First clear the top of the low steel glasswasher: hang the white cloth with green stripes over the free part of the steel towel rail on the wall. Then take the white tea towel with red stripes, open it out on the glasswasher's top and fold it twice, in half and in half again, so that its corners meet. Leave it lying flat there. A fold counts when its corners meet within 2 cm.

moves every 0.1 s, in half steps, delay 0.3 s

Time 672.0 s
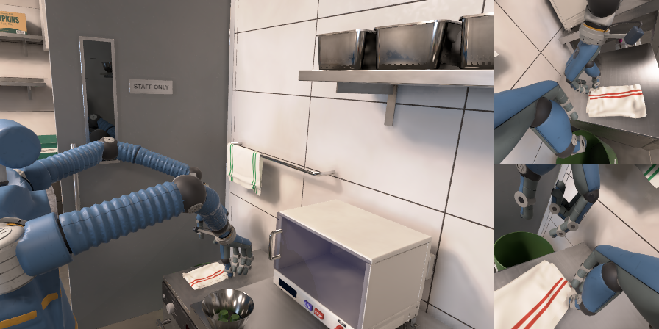C513 R494705602504600496556501583019t526552698i537596700m507598700r478598694e457576486 L462683638485599504406484530029t526463698i527387700m511430619r482436606e340578644

R495502497500516498500t501510498i500495499m500497499
R496502499498516500500t501511497i500494499m500497499
R495502497498514500500t501509497i500495498m500498499
R495502497498514500500t500504499i500497499m500498500r500499500
R495500497500514498500t500499501i500501500m500499500
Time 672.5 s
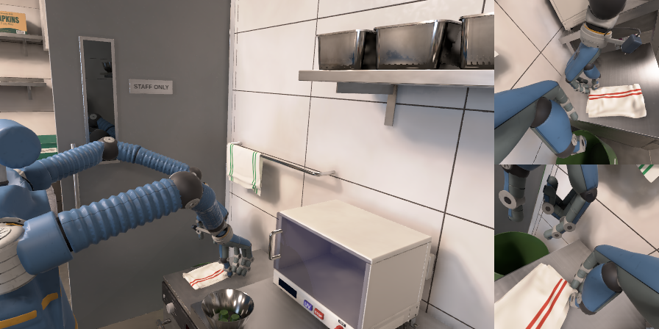C513 R493706603503600496566501575008t527560696i537592699m507595699r478592694e454574490 L462684638485599504406484530029t526463698i527387700m511430619r482436606e340578644

R495500497500510498500t499497501i500501501r500499500
Rt500497501r500499500
Rt500496501i500502501r500499500
Rt500496501i500503501r500499500
Rm500501501
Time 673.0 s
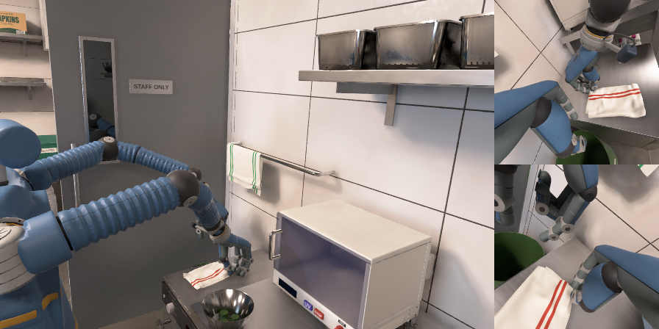C513 R493706603503600495573501568002t527563696i537589698m507593698r478591694e452574493 L462683638485599504406484530029t526463698i527387700m511430619r482436606e340578644

Rt500497501
Rt500497501i500503501
R499496496
R499494496
R499490496t500498501
R499482494i500501501
R505474493t500499500i500501500m500501500
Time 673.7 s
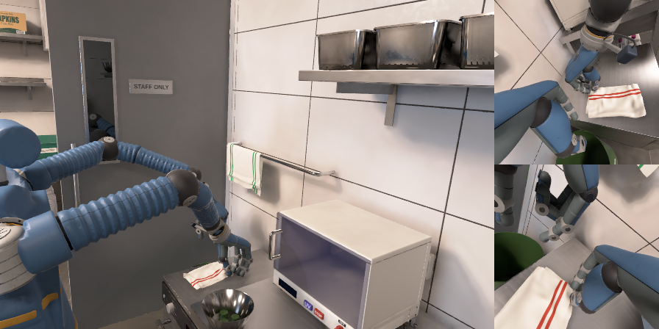C513 R493705603503600495573501568009t527558697i537592699m507594699r478590694e452574493 L462684638485599504406484530029t526463698i527387700m511430619r482436606e340578644

R518468486t500494500i500506500m500506500r500506500
R533464479t500486500i500514500m500513500r500512500
R544464473t500482500i500518500m500516500r500518500
R545464471i500513500m500512500r500512500
R540470474t500493500r500512500
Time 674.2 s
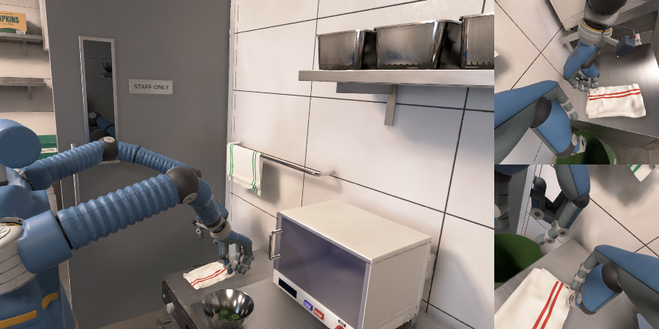C513 R496701602503600495573501568024t526550698i537599699m507601699r478596694e453571490 L462683638485599504406484530029t526463698i527387700m511430619r482436606e340578644

R527476480
R514486489
Rr500501500
hold
hold
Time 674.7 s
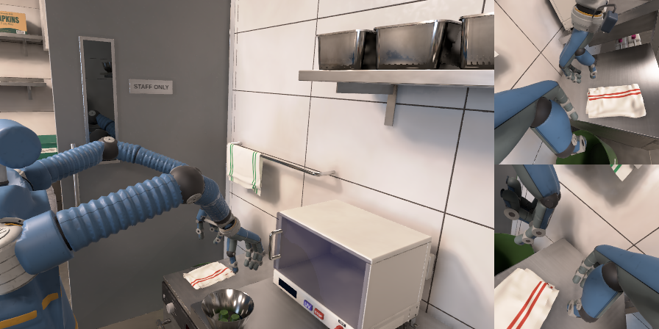C513 R504695597503600495573501568050t526537698i537612699m507613699r478614694e457569484 L462683638485599504406484530029t526463698i527387700m511430619r482436606e340578644

R499496496
R497496496500502500500 L501498496
R488498500498508502500 L506506491500506498500
R477500507495514505500 L513516483499512494500
R460504516492522510500 L523532471496520489500
R451506520490528510500 L530542466495526485500
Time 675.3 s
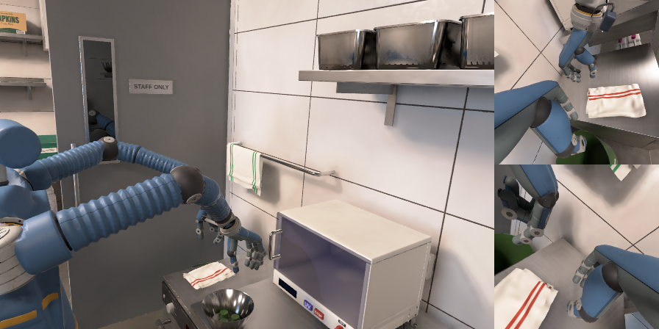C513 R504695597503600495574502567050t526537698i537612699m507613699r478614694e456569485 L462684638485599504406484530029t526463698i527387700m511430619r482436606e340578644

R447508519490530512500 L533548463493528485500
R448508516490528510500 L532546465493526485500
R462510512491520508500 L527540470496518489500
R471514508495510505500 L518536476498510492500
R480516502498504500500 L513532481
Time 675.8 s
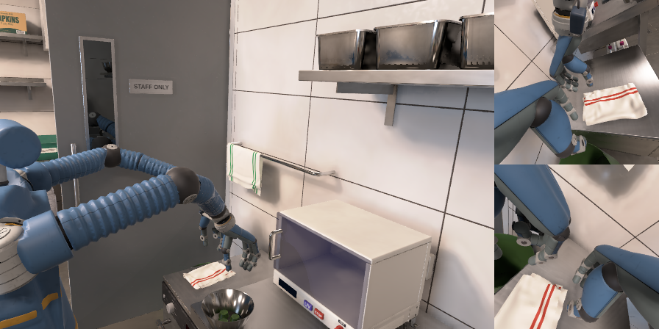C513 R494697601493599489585512551050t526537698i537612699m507613699r478614694e450573494 L469692632494600502412494547029t526463698i527387700m511430619r482436606e344591643

R486514501 L509528486
R490512500 L508522488
R494508499 L504514491
L503506493500500500500
R497500496
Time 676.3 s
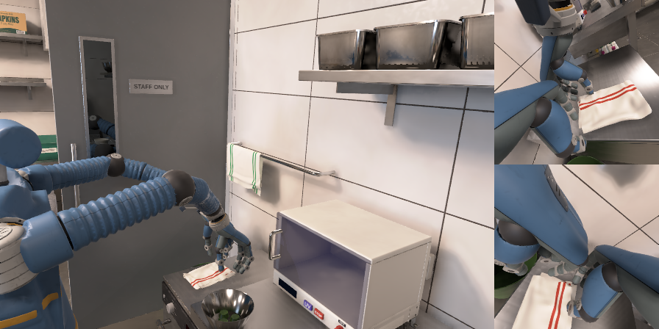C513 R489701603490598486588516544050t526537698i537612699m507613699r478614694e447577499 L473701628498600501415498553029t526463698i527387700m511430619r482436606e348598641

hold
L497496496
hold
hold
R497502496
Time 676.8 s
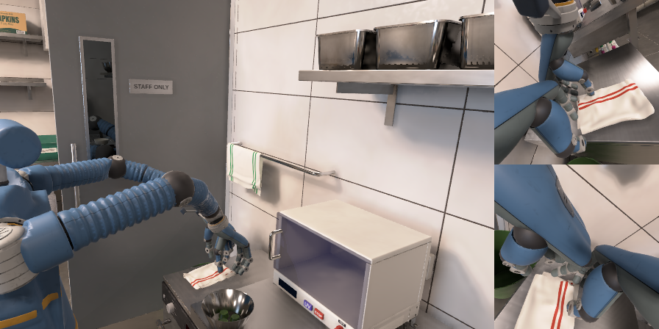C513 R488702603490598486588516544050t526537698i537612699m507613699r478614694e447577499 L474703627498600501415498553029t526463698i527387700m511430619r482436606e349599641

R497508496
R498512498
R498512498
R498508498
R497506495
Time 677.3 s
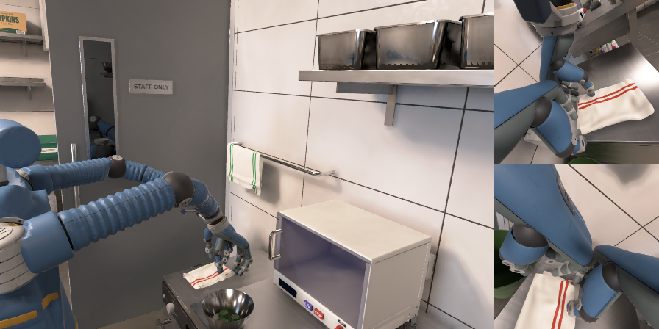C513 R488704603489598486588516544050t526537698i537612699m507613699r478614694e447578499 L474703627498600501415498553029t526463698i527387700m511430619r482436606e348599641

Ri501502501
R495504495
Ri501503501
R495502497i500504501
hold
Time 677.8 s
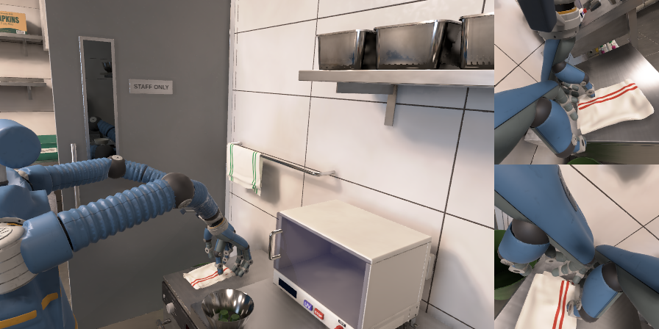C513 R488704603490599487588515544049t526537698i537611699m507613699r478614694e447579499 L474703627498600501415498553029t526463698i527387700m511430619r482436606e349599641

hold
Ri501505501
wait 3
Ri500506501 L499500496
Ri500506502 L499504496
L497508496
L497508496
Ri501507501 L497506496
L499504496
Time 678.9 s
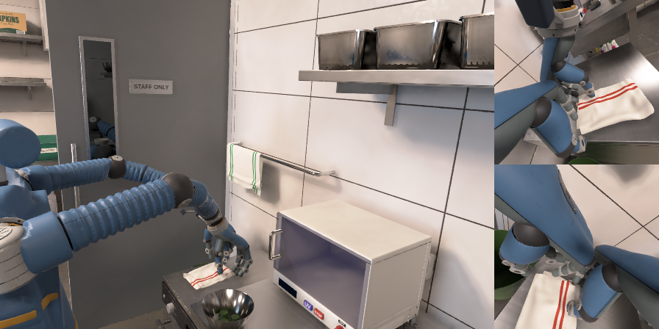C513 R488704603490599487588515544049t526537698i537611700m507613699r478614694e447578500 L474704627498600501415498553029t526463698i527387700m511430619r482436606e349600641

hold
R497502496 L500502498
Ri500507501
L497500496
hold
hold
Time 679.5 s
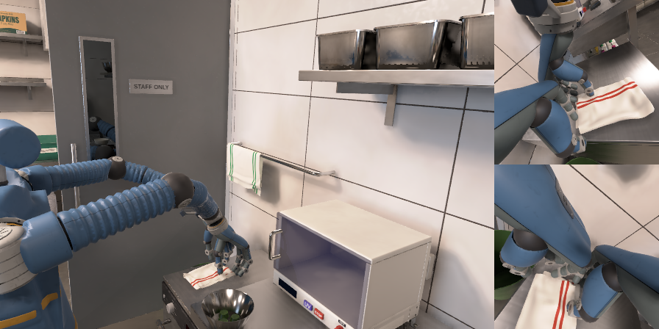C513 R488704603490599487588515544050t526537698i537613700m507613699r478614694e447579500 L474705627498600501415498553028t526463698i527388700m511430619r482436606e349601641

L496500501
L495500503
L491500506
L491500506
Ri501505500 L491500508
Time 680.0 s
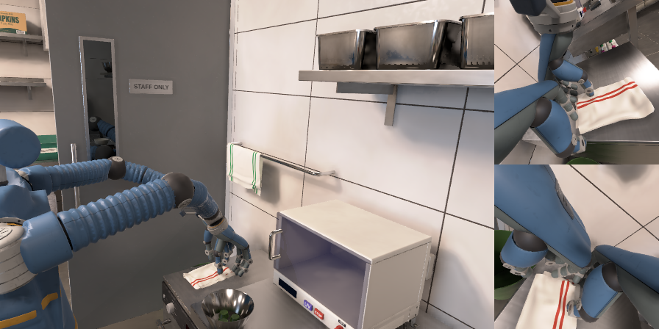C513 R488704603490599487588515544050t526537698i537613700m507613699r478614694e447579500 L474705627499600501415498553028t526463698i527387700m511430619r482436606e348600641

L491500508
L491500508
L491500506
Ri500504501 L491500506
L491500506
